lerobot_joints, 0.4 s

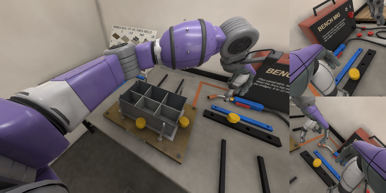R joints 109 67 -48 117 81 -89 30, 491 -250 255, -1 0 -100, 96 29 -1, 63, tips 15 7 124, 23 86 126, 6 86 125, -10 40 66. L joints 115 15 -73 85 71 -69 42, 571 -107 173, -14 -19 -97, -85 52 2, 64, tips 15 -7 124, 24 -86 126, 7 -86 126, -10 -40 66. Torso joints 373. Base. Camera 173 42 432, 60 36 -71, 52 -85 0
{"right_j1.pos": 108.6, "right_j2.pos": 66.5, "right_j3.pos": -47.8, "right_j4.pos": 117.2, "right_j5.pos": 80.8, "right_j6.pos": -88.6, "right_j7.pos": 29.6, "right_grip.pos": 66, "right_thumb_x.pos": 14.7, "right_thumb_y.pos": 7.4, "right_thumb_z.pos": 124.3, "right_index_x.pos": 23.5, "right_index_y.pos": 85.5, "right_index_z.pos": 125.6, "right_middle_x.pos": 6.0, "right_middle_y.pos": 86.2, "right_middle_z.pos": 125.5, "right_ring_x.pos": -10.0, "right_ring_y.pos": 40.1, "right_ring_z.pos": 65.6, "left_j1.pos": 114.8, "left_j2.pos": 14.8, "left_j3.pos": -73.1, "left_j4.pos": 84.5, "left_j5.pos": 70.5, "left_j6.pos": -68.7, "left_j7.pos": 41.7, "left_grip.pos": 66, "left_thumb_x.pos": 14.9, "left_thumb_y.pos": -7.2, "left_thumb_z.pos": 124.4, "left_index_x.pos": 24.1, "left_index_y.pos": -85.6, "left_index_z.pos": 125.6, "left_middle_x.pos": 6.6, "left_middle_y.pos": -86.2, "left_middle_z.pos": 125.6, "left_ring_x.pos": -10.1, "left_ring_y.pos": -40.0, "left_ring_z.pos": 65.7, "t1.pos": 373.4, "forward.pos": 0.0, "left.pos": 0.0, "turn_left.pos": 0.0}

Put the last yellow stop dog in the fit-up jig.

{"right_j1.pos": 108.3, "right_j2.pos": 66.5, "right_j3.pos": -47.9, "right_j4.pos": 117.3, "right_j5.pos": 80.7, "right_j6.pos": -88.4, "right_j7.pos": 29.7, "right_grip.pos": 66, "right_thumb_x.pos": 14.7, "right_thumb_y.pos": 7.5, "right_thumb_z.pos": 124.3, "right_index_x.pos": 23.5, "right_index_y.pos": 85.7, "right_index_z.pos": 125.6, "right_middle_x.pos": 6.0, "right_middle_y.pos": 86.4, "right_middle_z.pos": 125.5, "right_ring_x.pos": -10.5, "right_ring_y.pos": 39.8, "right_ring_z.pos": 65.5, "left_j1.pos": 110.4, "left_j2.pos": 2.9, "left_j3.pos": -76.2, "left_j4.pos": 67.5, "left_j5.pos": 70.5, "left_j6.pos": -59.9, "left_j7.pos": 29.6, "left_grip.pos": 66, "left_thumb_x.pos": 14.8, "left_thumb_y.pos": -7.6, "left_thumb_z.pos": 124.4, "left_index_x.pos": 24.1, "left_index_y.pos": -85.7, "left_index_z.pos": 125.6, "left_middle_x.pos": 6.6, "left_middle_y.pos": -86.4, "left_middle_z.pos": 125.6, "left_ring_x.pos": -10.0, "left_ring_y.pos": -39.9, "left_ring_z.pos": 65.7, "t1.pos": 374.7, "forward.pos": -0.1, "left.pos": 0.1, "turn_left.pos": 0.0}
